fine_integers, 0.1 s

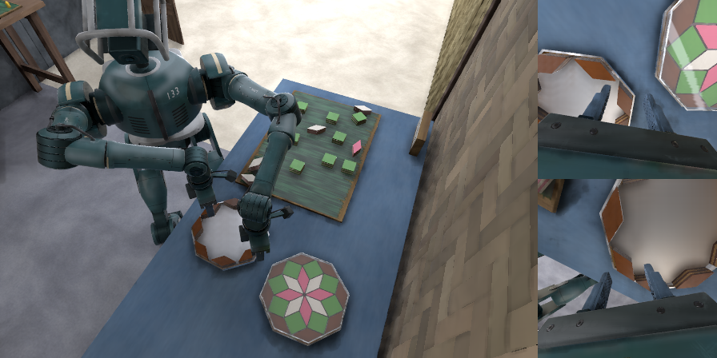R 399 66 60, 0 0 -100, 100 1 0, 54. L 584 163 59, 0 0 -100, 99 -17 0, 54. Base. Camera 961 57 902, -56 21 -80, 35 94 0
39943,6565,6014,-22084,-22339,31,5381,58363,16311,5926,23956,20244,12,5381,0,0,0

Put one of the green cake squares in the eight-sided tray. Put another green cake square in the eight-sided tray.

41196,6206,6414,-20885,-23465,31,5381,58758,22247,6426,25708,17967,5,5381,1,2,0
